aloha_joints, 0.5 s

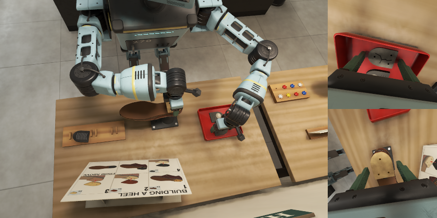R joints 126 8 -85 91 -83 92 -7, 469 43 979, 0 7 -100, 100 0 0, 76. L joints 112 45 -94 86 -94 81 -139, 571 293 821, 0 0 -100, 1 -100 0, 90. Torso joints 380. Base. Camera 787 -106 1751, -37 12 -92, 17 98 6
[1.959, 0.793, -1.639, 1.496, -1.642, 1.412, -2.421, 0.82, 2.191, 0.148, -1.484, 1.581, -1.448, 1.599, -0.130, 0.69, 0.380, 0.000, 0.000, 0.000]

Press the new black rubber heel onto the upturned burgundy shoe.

[2.070, 0.817, -1.597, 1.537, -1.575, 1.538, -2.411, 0.82, 2.275, 0.276, -1.476, 1.651, -1.367, 1.650, 0.178, 0.69, 0.380, 0.000, 0.000, 0.000]
